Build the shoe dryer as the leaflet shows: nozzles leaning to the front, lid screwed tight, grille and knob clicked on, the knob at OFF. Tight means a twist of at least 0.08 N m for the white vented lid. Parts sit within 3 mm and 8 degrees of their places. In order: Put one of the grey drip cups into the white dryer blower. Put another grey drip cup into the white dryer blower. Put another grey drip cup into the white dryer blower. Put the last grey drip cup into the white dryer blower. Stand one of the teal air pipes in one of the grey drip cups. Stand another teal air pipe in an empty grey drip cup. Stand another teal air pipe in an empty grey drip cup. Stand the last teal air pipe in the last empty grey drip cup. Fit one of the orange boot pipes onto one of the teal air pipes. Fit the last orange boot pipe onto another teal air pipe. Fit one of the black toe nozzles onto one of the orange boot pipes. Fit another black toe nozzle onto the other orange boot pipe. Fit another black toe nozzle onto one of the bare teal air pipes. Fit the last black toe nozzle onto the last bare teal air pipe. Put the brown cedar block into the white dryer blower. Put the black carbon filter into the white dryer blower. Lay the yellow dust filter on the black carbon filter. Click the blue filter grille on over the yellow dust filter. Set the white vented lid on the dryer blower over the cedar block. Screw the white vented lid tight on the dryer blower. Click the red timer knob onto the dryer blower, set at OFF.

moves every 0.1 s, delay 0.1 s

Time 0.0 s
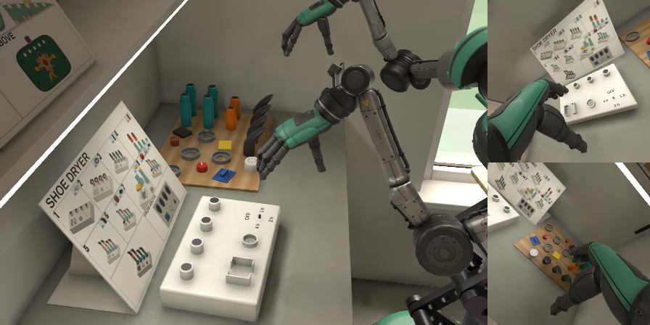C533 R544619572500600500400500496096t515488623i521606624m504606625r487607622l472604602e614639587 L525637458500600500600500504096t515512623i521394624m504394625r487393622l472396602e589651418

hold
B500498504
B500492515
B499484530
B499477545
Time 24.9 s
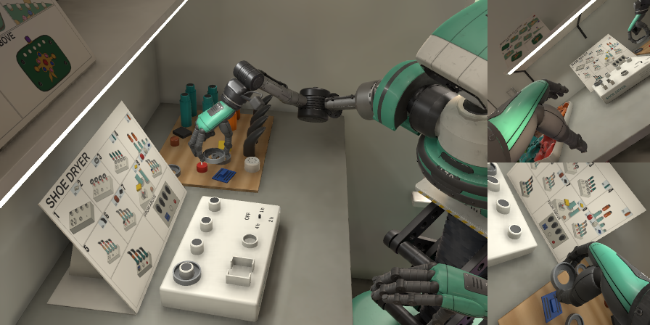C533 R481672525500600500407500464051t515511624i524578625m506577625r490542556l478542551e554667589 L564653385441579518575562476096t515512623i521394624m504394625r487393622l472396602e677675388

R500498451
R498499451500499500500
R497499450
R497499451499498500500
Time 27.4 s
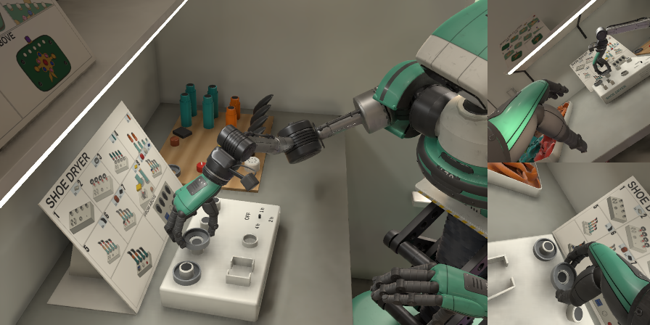C533 R475678453500600500410500457051t515511624i524578625m506577625r490542556l478542551e537665530 L564653385441579518575562476096t515512623i521394624m504394625r487393622l472396602e677675388

R500505501
R500505500
R500506500
R500505500
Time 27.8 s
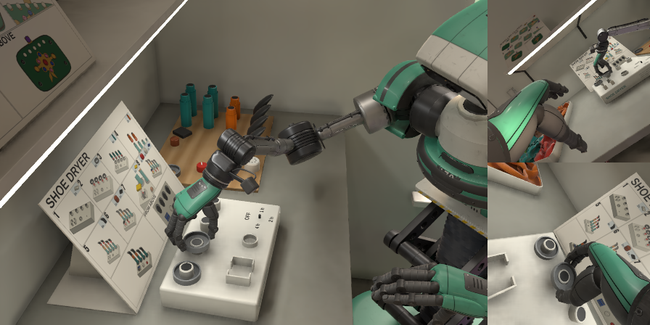C533 R475680453500600500410500457051t514511625i524578625m506577625r490543556l478542551e537666531 L564653385441579518575562476096t515512623i521394624m504394625r487393622l472396602e677675388

R500505501
R501505501
R501505501
R500505500
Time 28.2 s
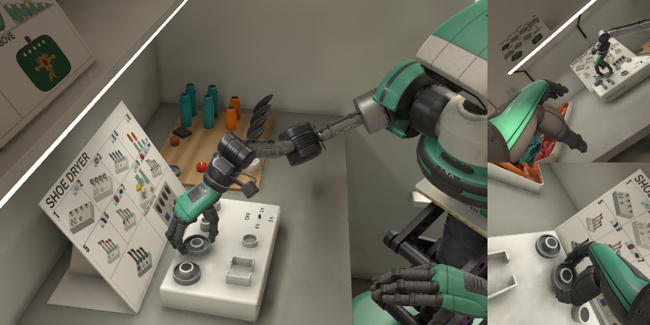C533 R475682453500600500410500457051t515512625i524578625m506578625r490543556l478542551e538667531 L564653385441579518575562476096t515512623i521394624m504394625r487393622l472396602e677675388

R500504500
hold
hold
hold
hold
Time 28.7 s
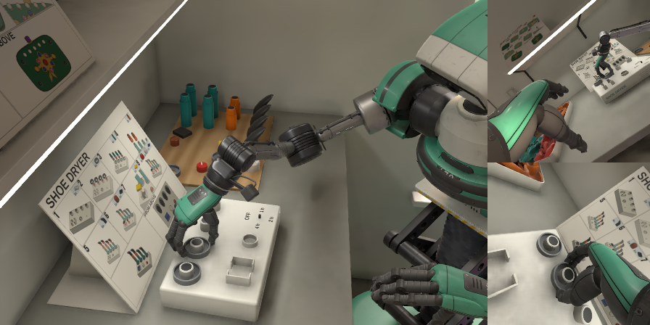C533 R475684453500600500410500457051t514512625i524578625m506577625r490543556l478542551e538668531 L564653385441579518575562476096t515512623i521394624m504394625r487393622l472396602e677675388

hold
R500499501
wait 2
Rt501514499i500492499m500494499
Rt500505500i500497500m500498500
Rt500499500i500501500m500501500
Rt500499500i499502500m500501500
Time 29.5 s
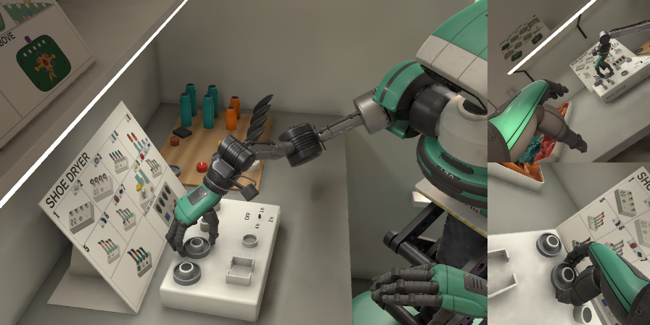C533 R475684453500600500410500457053t515511625i524578626m506578625r490543556l478542551e538668532 L564653385441579518575562476096t515512623i521394624m504394625r487393622l472396602e677675388

Rt500498500i499502500m500502500
Rt500498500i500502500m500502500
Rt500495500i500506500m500507500r500499501l500499501
Rt500493500i500510500m500510500r500500503
Rt500495500i500508500r500499504l501498505
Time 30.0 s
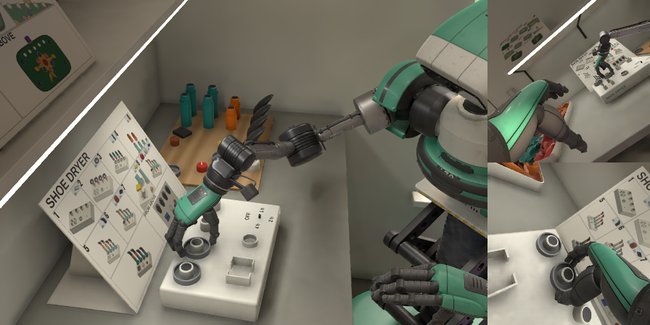C533 R475684453500600500410500457060t515508625i524582626m506582625r490543556l478542551e538668532 L564653385441579518575562476096t515512623i521394624m504394625r487393622l472396602e677675388

Rr500497504l501499504
Rr500498506l501498504
Rl501498503
Rt500501500l500499503
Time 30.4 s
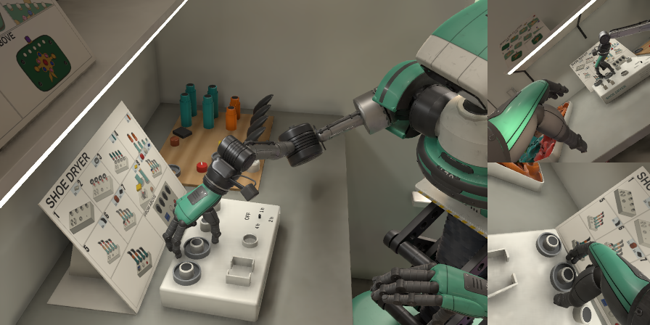C533 R475684453500600500410500457072t515503625i524590626m506590625r490540562l479539556e538668532 L564653385441579518575562476096t515512623i521394624m504394625r487393622l472396602e677675388

Rr500500502l500500502
hold
R501498500l500501501
R500492500r500500501
R500484501
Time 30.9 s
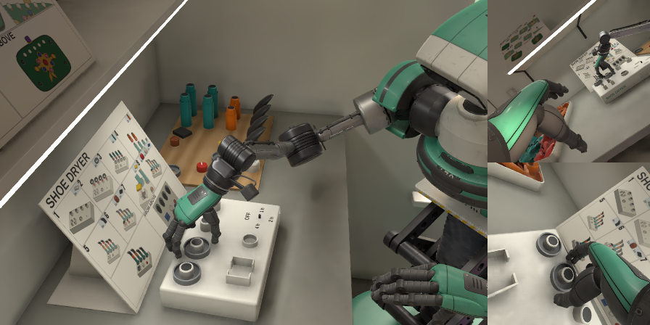C533 R475684453500600500410500457072t515503625i524590626m506590625r490540565l479539559e538668532 L564653385441579518575562476096t515512623i521394624m504394625r487393622l472396602e677675388

R501473502
R502466506
R502473521500502500500
R502487537500504500500
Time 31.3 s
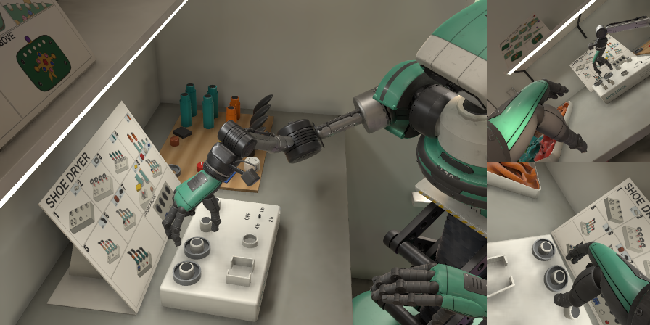C533 R475674454500600500410500457072t515503625i524590626m506590625r490540566l478539559e536663531 L564653385441579518575562476096t515512623i521394624m504394625r487393622l472396602e677675388

R502496546500505500500
R503499548500505499500e501508538
R504500548501505499500e502506539
R504500548501505500500
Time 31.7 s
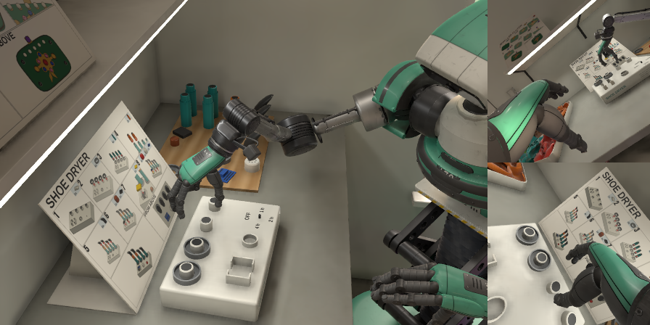C533 R477670472500600499407499463072t515503625i524590626m506590625r490540566l478539559e536666544 L564653385441579518575562476096t515512623i521394624m504394625r487393622l472396602e677675388

R503501548501505500500
R503501548500505499500
R503500548500505499500
R503499548500504499500
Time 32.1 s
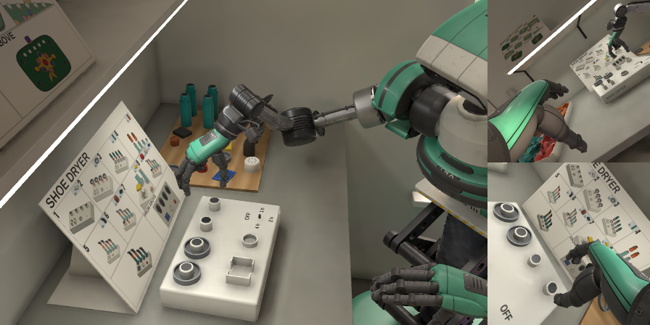C533 R478670491499600500405499470072t515503625i524590626m506590625r490540566l478539559e539669560 L564653385441579518575562476096t515512623i521394624m504394625r487393622l472396602e677675388

R502500548501504499500
R500502547501505499500
R495503546500505500500
R490503545500505500500
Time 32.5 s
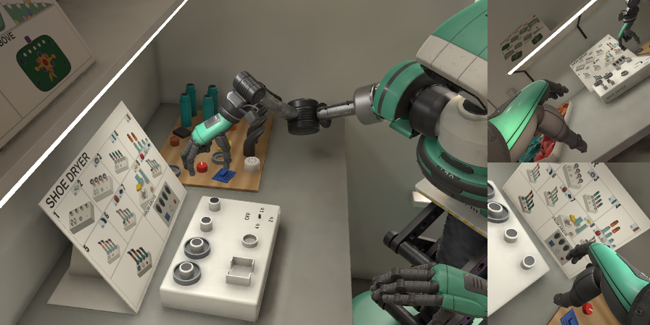C533 R479670511500600500403500476072t515503625i524590626m506590625r490540566l478539559e545669575 L564653385441579518575562476096t515512623i521394624m504394625r487393622l472396602e677675388

R483503543501505499500
R476503540501505499500
R468505534500504500500
R463507528500504501500
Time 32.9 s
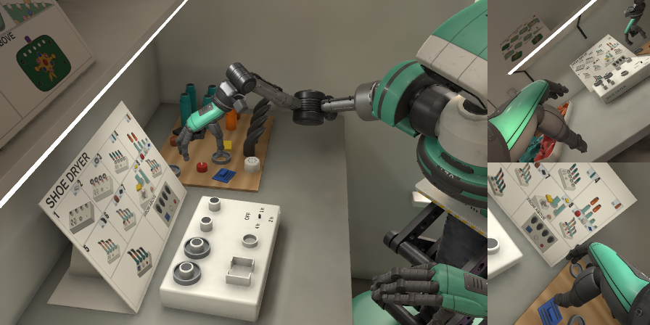C533 R473672530501600500401501483072t515503625i524590626m506590625r490540566l478539559e550667584 L564653385441579518575562476096t515512623i521394624m504394625r487393622l472396602e677675388

R460508523500504501500
R459510519500503501500
R464517516501503501500
R472526513
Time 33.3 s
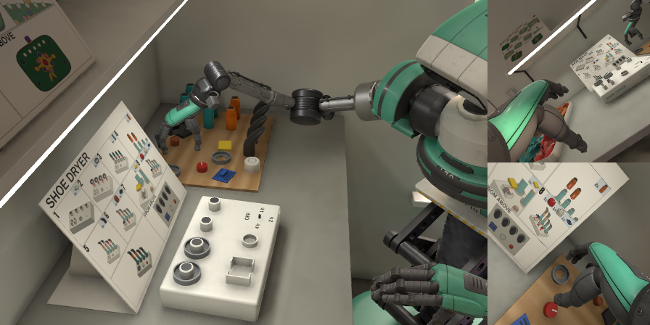C533 R457675541501600499401500488072t515503625i524590626m506590625r490540566l478539559e547665581 L564653385441579518575562476096t515512623i521394624m504394625r487393622l472396602e677675388

R484529507500501501500
R494527502
R499520500
R500512499
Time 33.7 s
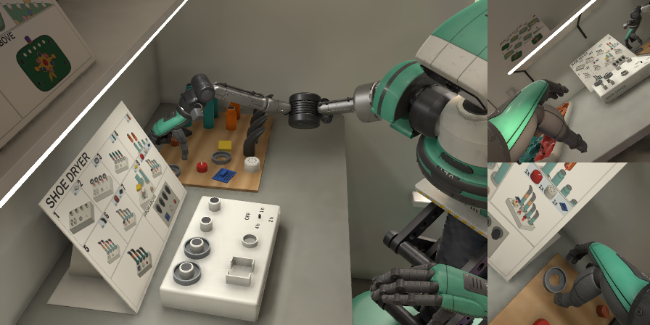C533 R449686544500600500400500490072t515503625i524590626m506590625r490540566l478539559e546667579 L564653385441579518575562476096t515512623i521394624m504394625r487393622l472396602e677675388

R501506499
hold
hold
R500499500
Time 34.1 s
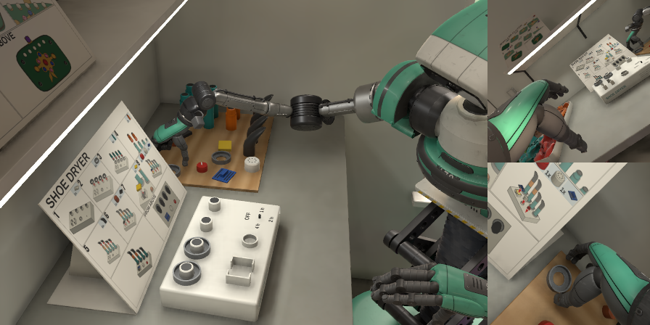C533 R449690544500600500400500490072t515503625i524590626m506590625r490540566l478539559e547669579 L564653385441579518575562476096t515512623i521394624m504394625r487393622l472396602e677675388

hold
R500501500
R500503500
R501506500
R501508500
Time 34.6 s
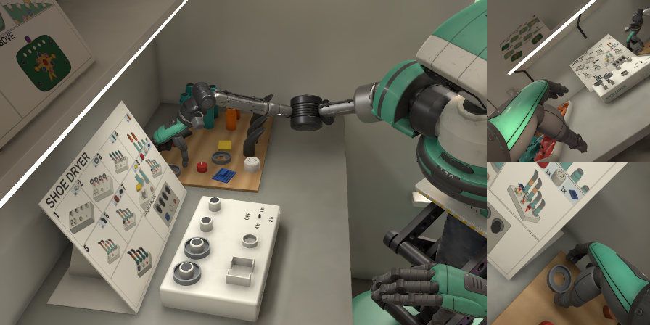C533 R449691544500600500400500490072t515503625i524590626m506590625r490540566l478539559e547669579 L564653385441579518575562476096t515512623i521394624m504394625r487393622l472396602e677675388

R501509500
R500508500
R500506500
R500504500
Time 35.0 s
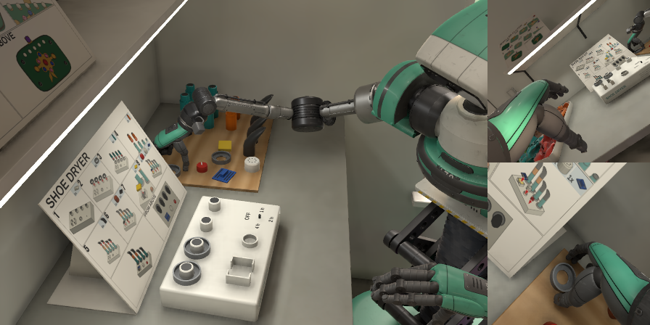C533 R449694544500600500400500490072t515503625i524590626m506590625r490540566l478539559e548670579 L564653385441579518575562476096t515512623i521394624m504394625r487393622l472396602e677675388

hold
hold
Rt500501500i500498500m500497500
Rt500507500i500493500m500492500
Rt500511500i500489500m500488500
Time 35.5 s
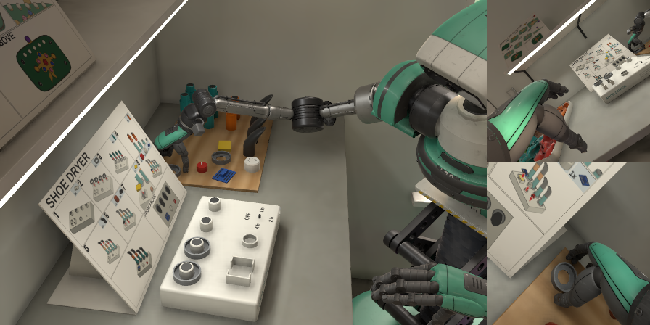C533 R449695544500600500400500490070t515504625i524589626m506589625r490540566l478539559e548670579 L564653385441579518575562476096t515512623i521394624m504394625r487393622l472396602e677675388

Rt500510500i500489500m500488500
Rt500510500i500494500m500495500
Rt500499500i500500499m500499500
Rt500506499i499498499m500497499r500500499l500500499
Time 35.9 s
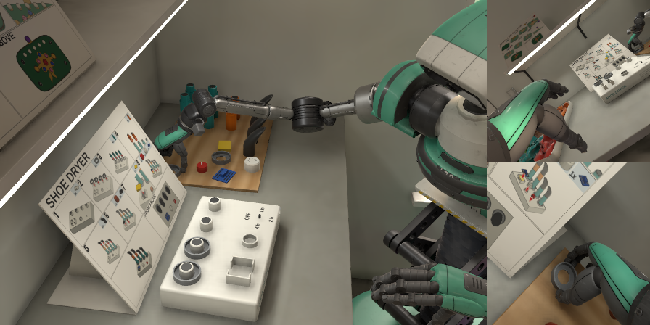C533 R449695544500600500400500490054t515511625i524580626m506579626r490540566l478539559e548670579 L564653385441579518575562476096t515512623i521394624m504394625r487393622l472396602e677675388

Rt501513498i499494499m500493498r500500497l501500497
Rt501518498i499492500m500492498
Rr500500497
Rt501518498i499490499m500490498r500500497l501500498
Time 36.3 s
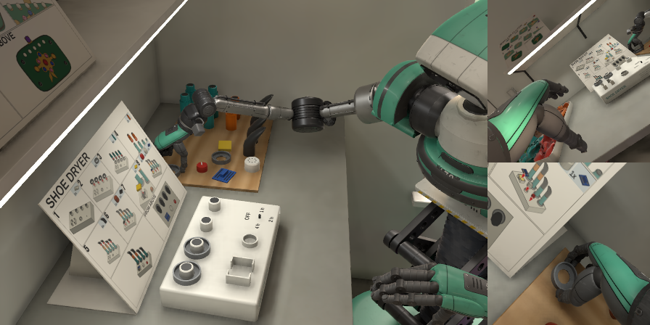C533 R449695544500600500400500490052t515512624i524579625m506579625r490540563l479539557e548670579 L564653385441579518575562476096t515512623i521394624m504394625r487393622l472396602e677675388

Rl500500498
Rr500500497l500500498
R501499500r500500497l500500498
R501493500
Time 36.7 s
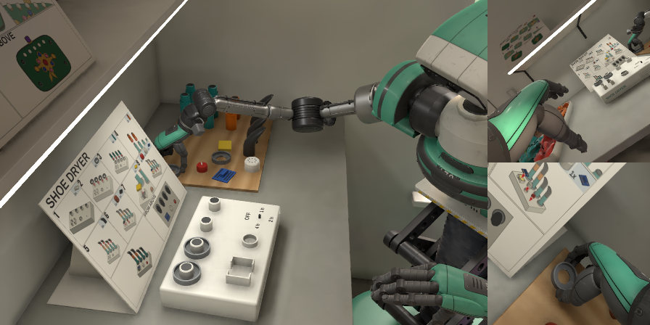C533 R449695544500600500400500490052t515512624i524579625m506578625r490540560l479539554e548670579 L564653385441579518575562476096t515512623i521394624m504394625r487393622l472396602e677675388

R503485500r500501497l500501498
R507472499
R512463497
R523464491500497500500t500518497r500501499l500501499e502489511
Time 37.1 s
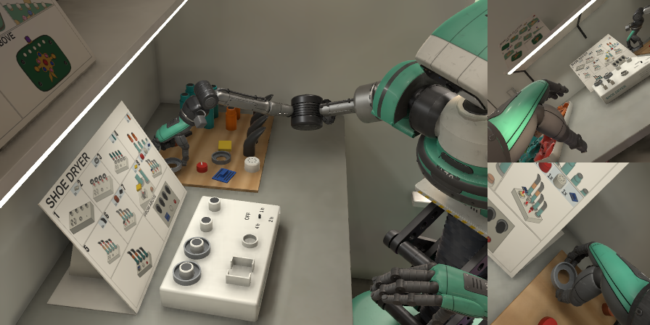C533 R451687544499600500400499491052t515512624i524579625m506578625r490541557l479540552e548669580 L564653385441579518575562476096t515512623i521394624m504394625r487393622l472396602e677675388

R534472486500495499500
R541480483500494499500
R543485481500493499500r500501499l500501499
R542488476500493499500
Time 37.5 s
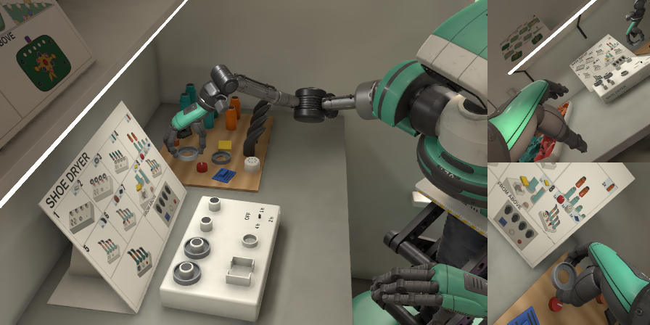C533 R465676537499600500401499484052t515512624i524579625m506578625r490541557l478541551e550666586 L564653385441579518575562476096t515512623i521394624m504394625r487393622l472396602e677675388

R538489470500493499500
R530491463500493499500
R522493457500494499500
R513497454500496499500
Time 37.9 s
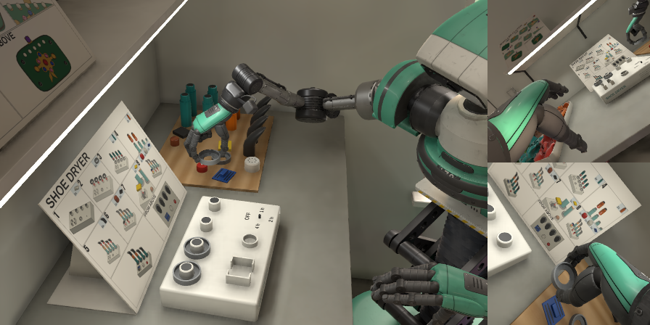C533 R479672524499600500403500474052t515512624i524579625m506578625r490542556l478542551e552666587 L564653385441579518575562476096t515512623i521394624m504394625r487393622l472396602e677675388

R506499452500497499500
R502500451499497500500
R500499451499497500500
R498499451
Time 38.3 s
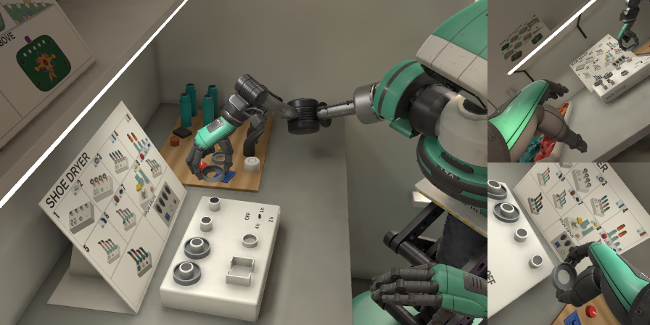C533 R481671504500600500405500470052t515512624i524579625m506578625r490542556l478542551e544669573 L564653385441579518575562476096t515512623i521394624m504394625r487393622l472396602e677675388

R497499452500498500500
R497500454500498501500
R497501456499498501500
R498502461499498501500
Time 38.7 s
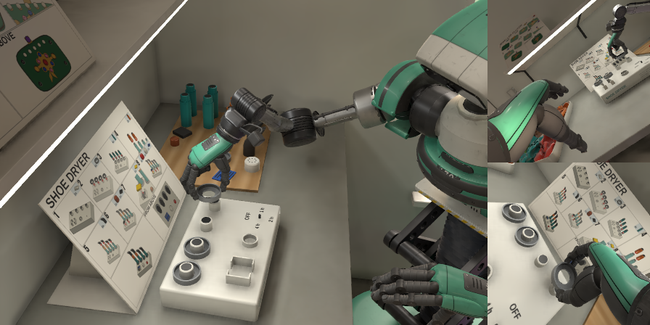C533 R480671484500600500406500467052t515512624i524579625m506578625r490542556l478542551e538668556 L564653385441579518575562476096t515512623i521394624m504394625r487393622l472396602e677675388

R498503468
R499507480
R499511490
R500511497
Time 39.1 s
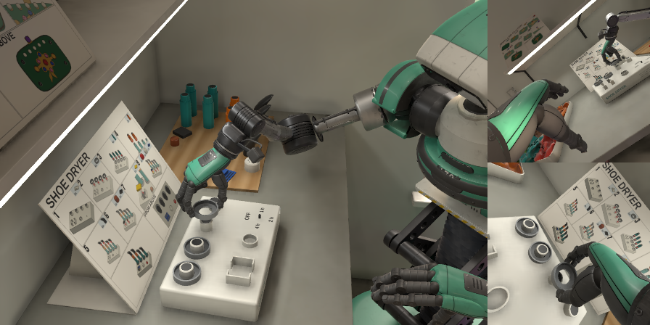C533 R479674472500600500406500466052t515512624i524579625m506578625r490542556l478542551e537668546 L564653385441579518575562476096t515512623i521394624m504394625r487393622l472396602e677675388

R500508500
hold
hold
hold
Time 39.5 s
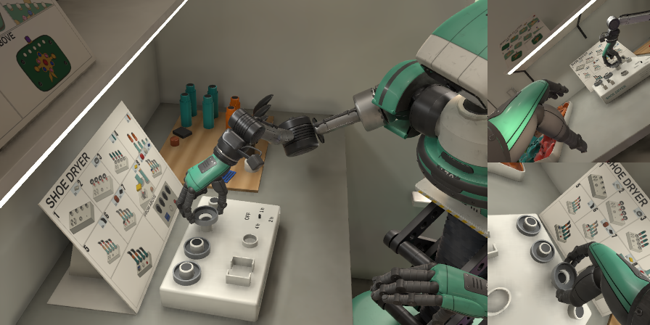C533 R479677472500600500406500466052t515512624i524579625m506578625r490542556l478542551e538669546 L564653385441579518575562476096t515512623i521394624m504394625r487393622l472396602e677675388

R501500500
R501501500
R501502500
R501504500
R500505500
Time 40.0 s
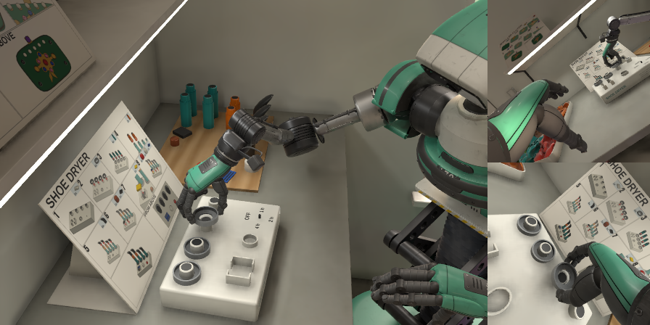C533 R479677472500600500406500466052t515512624i524579625m506578625r490542556l478542551e538670546 L564653385441579518575562476096t515512623i521394624m504394625r487393622l472396602e677675388

R500505500
R500505501
R501505501
R501505500
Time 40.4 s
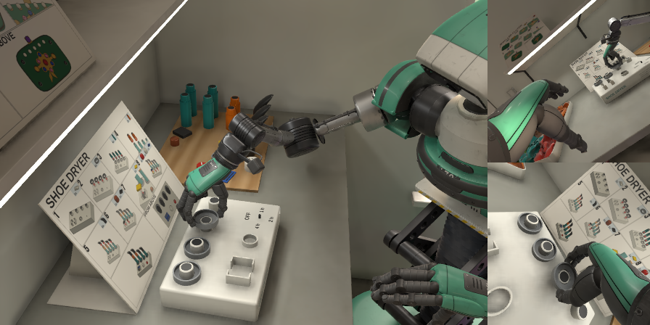C533 R479679472500600500406500466052t515512624i524579625m506578625r490542556l478542551e538671547 L564653385441579518575562476096t515512623i521394624m504394625r487393622l472396602e677675388

R500505500
R500505500
R500505500
R500505500
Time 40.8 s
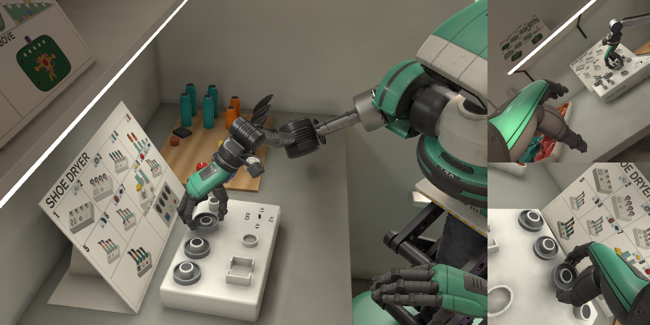C533 R479682472500600500406500466052t515512624i524579625m506578625r490542556l478542551e539672547 L564653385441579518575562476096t515512623i521394624m504394625r487393622l472396602e677675388

R500505500
R500504500
hold
hold
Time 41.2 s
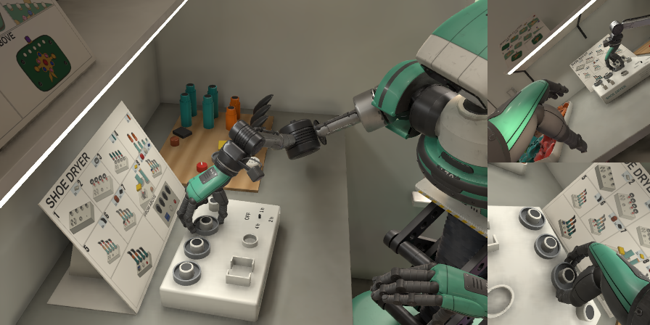C533 R479684471500600500406500466052t515512624i524579625m506578625r490542556l478542551e539673547 L564653385441579518575562476096t515512623i521394624m504394625r487393622l472396602e677675388

hold
Rt501509500i500496500m500495499
Rt500499500i500499500m500499500
Ri500501500m500501500
Rt500499500i500502500m500502500
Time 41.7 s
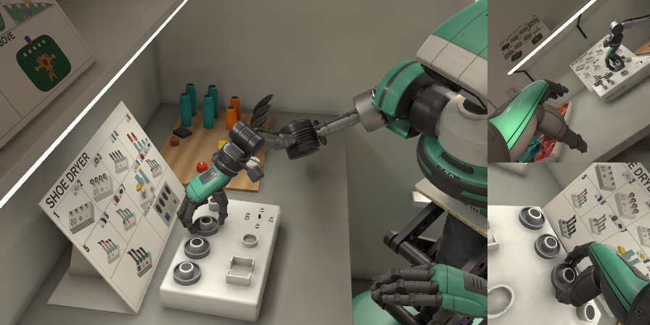C533 R479684471500600500406500466054t515510624i524579625m506579625r490542556l478542551e539673548 L564653385441579518575562476096t515512623i521394624m504394625r487393622l472396602e677675388

Rt500499500i500503500m500503500
Rt500498500i500503500m500503500
Rt500493500i500508500m500509500r500500503l500499503
Rt500494500i500508500m500509500r500499504
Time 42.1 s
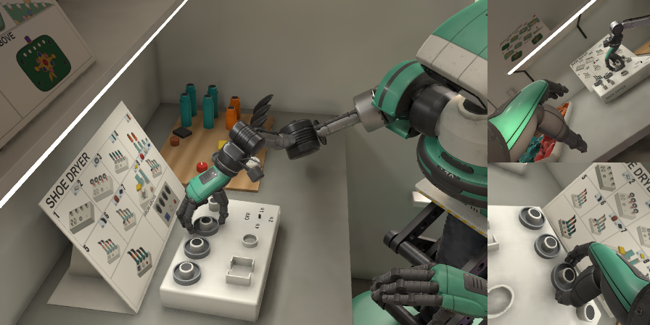C533 R479684471500600500406500466059t515508624i524582625m506582625r490542556l478542551e539673547 L564653385441579518575562476096t515512623i521394624m504394625r487393622l472396602e677675388

Rr500498508l501498506
Rl500499504
Rl500500503
Rr500500502l500500502
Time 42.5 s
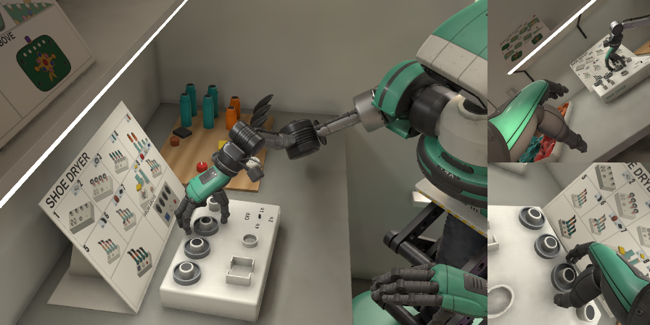C533 R479684471500600500406500466072t515503624i524590625m507590625r490540564l478540556e539673547 L564653385441579518575562476096t515512623i521394624m504394625r487393622l472396602e677675388

Rr500500502l501499503
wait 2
Re497494505
Re493486511
Re492480515
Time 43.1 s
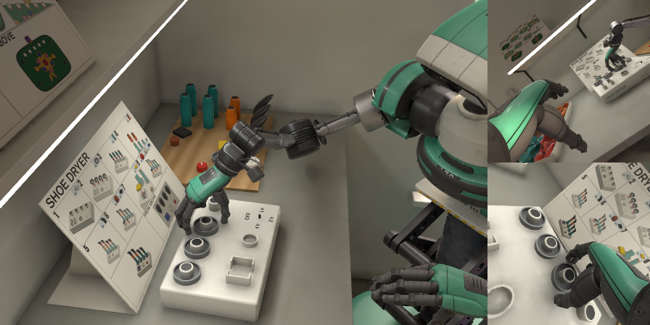C533 R479684471500600500406500466072t515503624i524590625m507590625r490540566l479539560e539672548 L564653385441579518575562476096t515512623i521394624m504394625r487393622l472396602e677675388

Re492479514
Re493478513
hold
Re498492504
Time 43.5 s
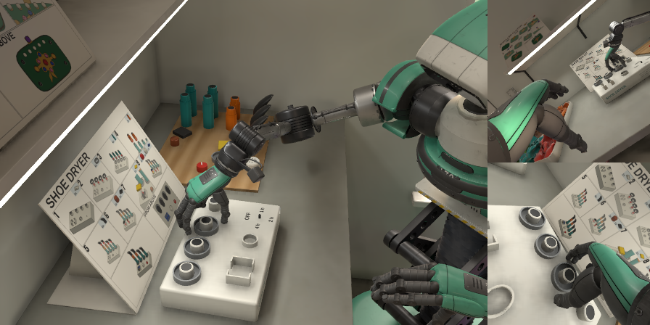C533 R479684471500600500406500466072t515503624i524590625m506590625r490540566l479539560e536663554 L564653385441579518575562476096t515512623i521394624m504394625r487393622l472396602e677675388

hold
hold
R500499500
R500493500
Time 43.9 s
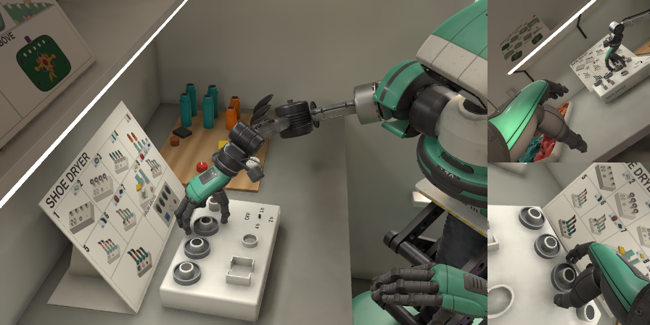C533 R479684472500600500406500466072t515503624i524590625m506590625r490540566l479539560e535661555 L564653385441579518575562476096t515512623i521394624m504394625r487393622l472396602e677675388

R500484501
R501472505
R501467512500501500500
R501475527500504500500
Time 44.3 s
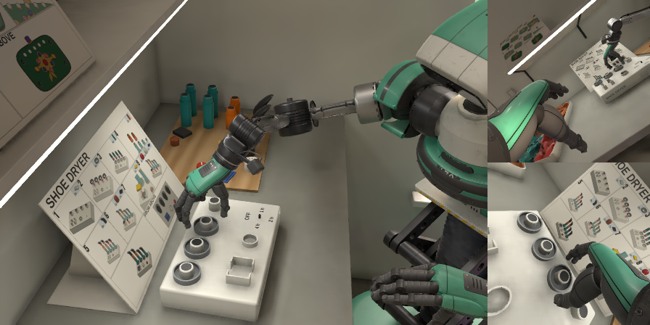C533 R479678472500600500406500466072t515503624i524590625m506590625r490540566l479539560e535659555 L564653385441579518575562476096t515512623i521394624m504394625r487393622l472396602e677675388

R502489541500507499500
R502499548500508499500
R502501549501508500500
R502501549501508500500e513492541
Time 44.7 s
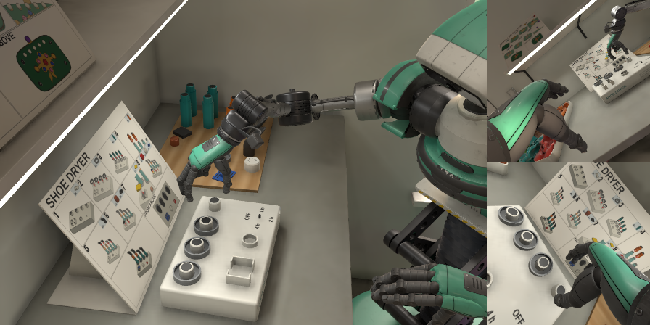C533 R480671487500600499404500474072t515503624i524590625m506590625r490540566l479539560e537657565 L564653385441579518575562476096t515512623i521394624m504394625r487393622l472396602e677675388

R503500549500508499500
R502500549500508499500
R502499549500508500500
R502499548501508500500
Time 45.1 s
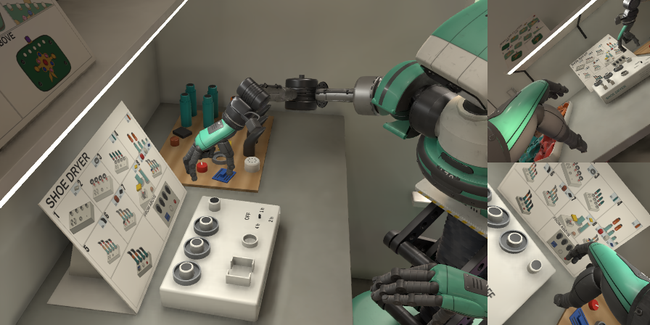C533 R481672508500600499401500485072t515503624i524590625m506590625r490540566l479539560e544654583 L564653385441579518575562476096t515512623i521394624m504394625r487393622l472396602e677675388

R503500548501508499500
R503500549500508499500
R503500550500508500500
R503499550500508500500
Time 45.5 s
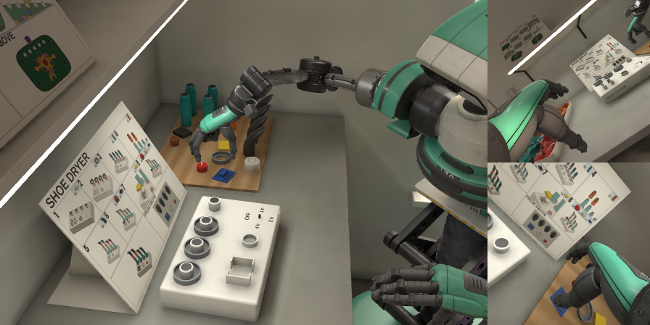C533 R482672528500600500400500497072t515503624i524590625m506590625r490540566l479539560e555644598 L564653385441579518575562476096t515512623i521394624m504394625r487393622l472396602e677675388

R502499549500508500500
R503500549500508500500
R504503548500508500500e532469513
R502513543500507500500e525480508
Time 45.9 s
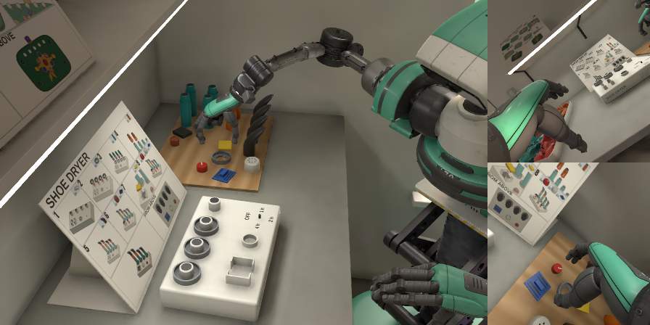C533 R484672549500600500400500509072t515503624i524590625m506590625r490540566l479539560e570626608 L564653385441579518575562476096t515512623i521394624m504394625r487393622l472396602e677675388

R500523534500506500500
R500531519
R499526506
R501521500
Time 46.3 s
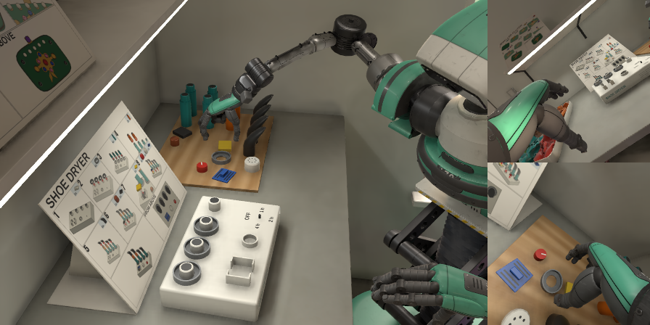C533 R484680563500600499401500517072t515503624i524590625m506590625r490540566l479539560e577620610 L564653385441579518575562476096t515512623i521394624m504394625r487393622l472396602e677675388

R501513499
R500506500
hold
hold
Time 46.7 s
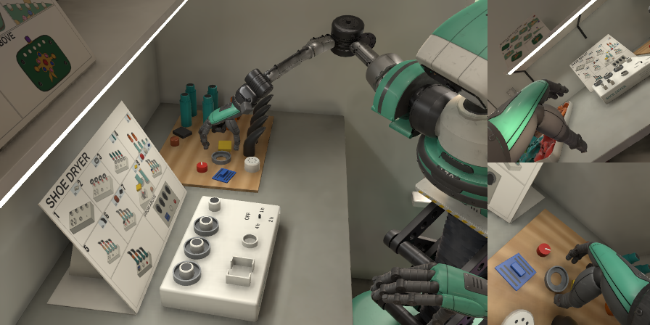C533 R485687563500600500401500517072t515503624i524590625m506590625r490540566l479539560e576621610 L564653385441579518575562476096t515512623i521394624m504394625r487393622l472396602e677675388

hold
R501502500
R501506500
R500510500
R500513500
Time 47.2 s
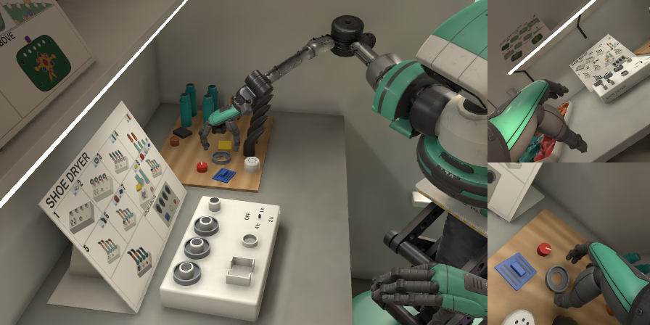C533 R485688563499600500401500517072t515503624i524590625m506590625r490540566l479539560e576621610 L564653385441579518575562476096t515512623i521394624m504394625r487393622l472396602e677675388

R500513500
R500512500
R500509500
R500506500
